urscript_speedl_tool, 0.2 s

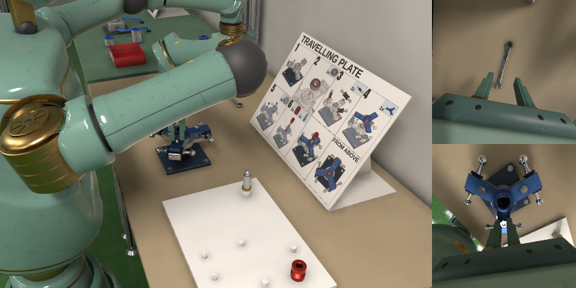R -96 550 862, 0 100 0, 100 0 6, 12. L 44 546 1246, 0 100 -1, -86 0 -52, 44. Base. Camera 640, 0 56 83, 100 0 0

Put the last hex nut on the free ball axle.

speedl(in_tool([0.003, 0.000, 0.006, 0.00, 0.00, 0.00]), a=5) # right
rq_move(235) # right
speedl(in_tool([0.000, 0.000, 0.000, 0.00, 0.00, 0.00]), a=5) # left
rq_move(153) # left
set_base([0.000, 0.000, 0.00])
